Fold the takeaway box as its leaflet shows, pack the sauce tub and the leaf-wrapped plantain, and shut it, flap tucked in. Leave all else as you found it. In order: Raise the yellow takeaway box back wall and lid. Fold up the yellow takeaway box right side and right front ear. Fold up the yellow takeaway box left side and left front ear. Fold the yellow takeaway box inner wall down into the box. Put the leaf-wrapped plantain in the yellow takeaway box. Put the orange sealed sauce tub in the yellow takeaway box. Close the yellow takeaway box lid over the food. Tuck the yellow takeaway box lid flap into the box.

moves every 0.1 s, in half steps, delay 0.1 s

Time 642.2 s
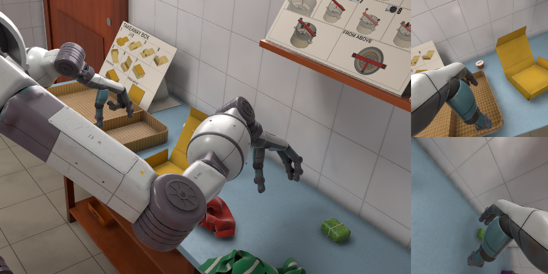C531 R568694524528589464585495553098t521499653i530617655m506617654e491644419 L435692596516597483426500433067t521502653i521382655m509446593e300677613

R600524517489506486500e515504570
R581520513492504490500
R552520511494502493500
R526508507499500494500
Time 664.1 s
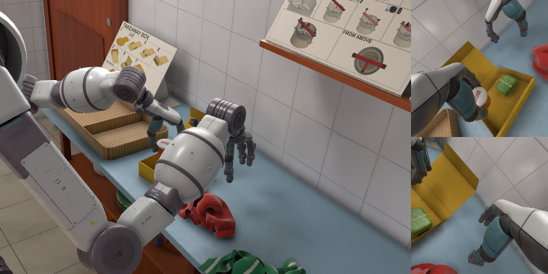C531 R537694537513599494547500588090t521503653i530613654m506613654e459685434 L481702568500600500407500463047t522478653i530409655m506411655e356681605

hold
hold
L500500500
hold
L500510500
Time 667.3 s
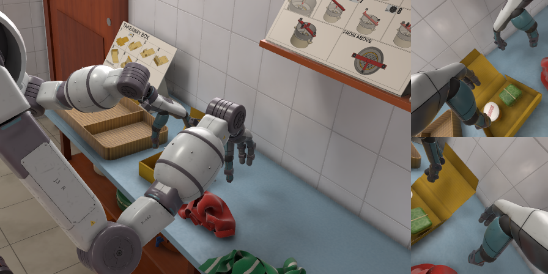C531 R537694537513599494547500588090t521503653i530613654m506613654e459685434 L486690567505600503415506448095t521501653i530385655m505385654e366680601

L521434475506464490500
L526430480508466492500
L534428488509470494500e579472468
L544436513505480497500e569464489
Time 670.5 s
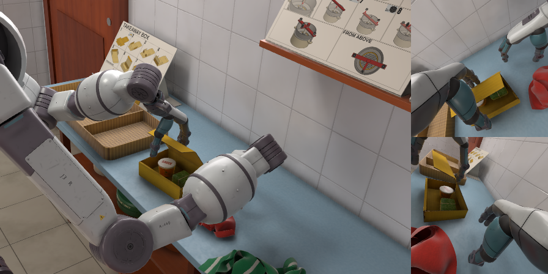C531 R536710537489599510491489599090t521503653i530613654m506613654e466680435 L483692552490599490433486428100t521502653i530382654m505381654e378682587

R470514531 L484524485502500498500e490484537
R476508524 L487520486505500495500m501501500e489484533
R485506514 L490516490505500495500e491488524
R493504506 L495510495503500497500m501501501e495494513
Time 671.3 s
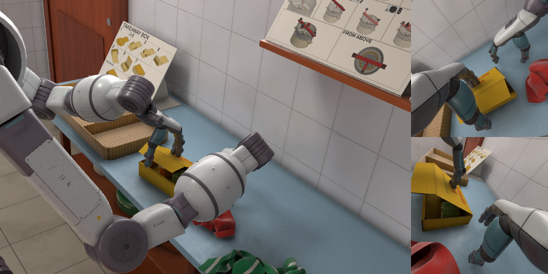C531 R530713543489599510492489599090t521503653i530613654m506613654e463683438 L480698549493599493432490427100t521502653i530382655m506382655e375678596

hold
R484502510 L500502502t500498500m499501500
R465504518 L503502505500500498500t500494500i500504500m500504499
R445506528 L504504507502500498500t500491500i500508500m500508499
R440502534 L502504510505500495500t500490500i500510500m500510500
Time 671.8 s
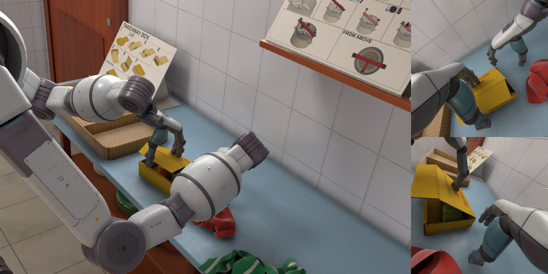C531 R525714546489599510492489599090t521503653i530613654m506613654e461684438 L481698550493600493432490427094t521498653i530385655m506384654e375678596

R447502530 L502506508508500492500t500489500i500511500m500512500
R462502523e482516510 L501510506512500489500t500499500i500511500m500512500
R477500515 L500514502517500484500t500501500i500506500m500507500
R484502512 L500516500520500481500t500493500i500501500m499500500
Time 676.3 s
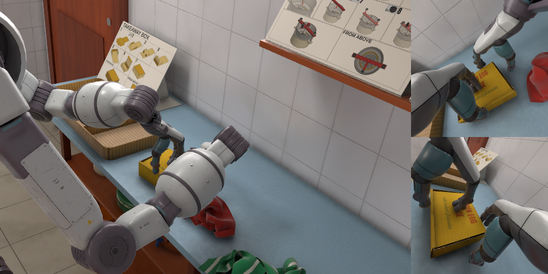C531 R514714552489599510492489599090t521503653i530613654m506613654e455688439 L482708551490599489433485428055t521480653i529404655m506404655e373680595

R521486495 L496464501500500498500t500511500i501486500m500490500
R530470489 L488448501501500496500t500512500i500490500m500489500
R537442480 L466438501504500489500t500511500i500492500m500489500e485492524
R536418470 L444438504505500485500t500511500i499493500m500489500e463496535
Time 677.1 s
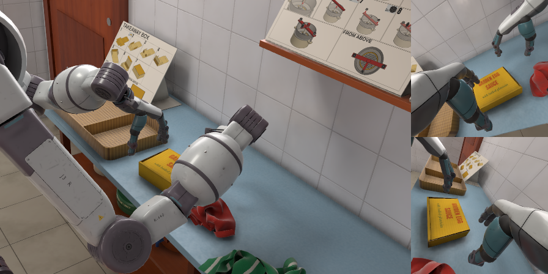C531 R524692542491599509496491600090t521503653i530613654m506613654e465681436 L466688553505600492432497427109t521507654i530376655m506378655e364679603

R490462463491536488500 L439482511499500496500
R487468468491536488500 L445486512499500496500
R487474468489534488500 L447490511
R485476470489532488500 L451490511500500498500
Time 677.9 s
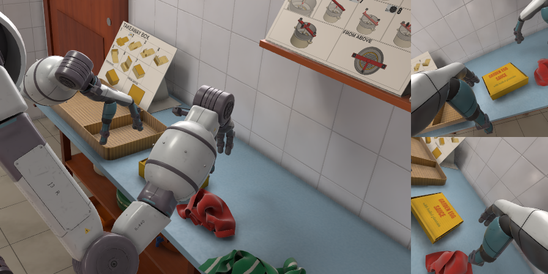C531 R521681530506600498536499593090t521503653i530613654m506613654e460682423 L446682556511599491432501427114t521509653i530374655m506375655e345680610

hold
hold
hold
L498500500
hold
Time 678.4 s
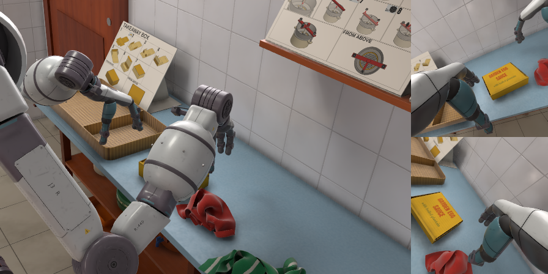C531 R520681530507600498536500593090t521503653i530613654m506613654e459682423 L446682556511599491432501427114t521509653i530374655m506375655e344680610

hold
hold
hold
hold
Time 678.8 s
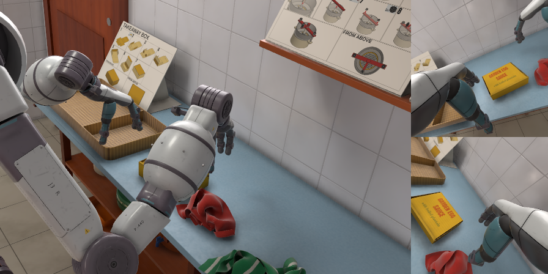C531 R520681530507600498536500593090t521503653i530613654m506613654e459682423 L446682556511599491432501427114t521509653i530374655m506375655e344680610

hold
hold
hold
hold
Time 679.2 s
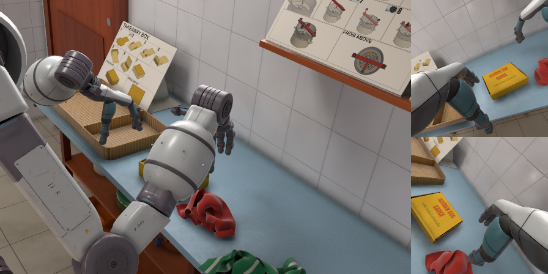C531 R520681530507600498536500593090t521503653i530613654m506613654e459682423 L446682556511599491432501427114t521509653i530374655m506375655e344680610

hold
hold
hold
hold
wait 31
done
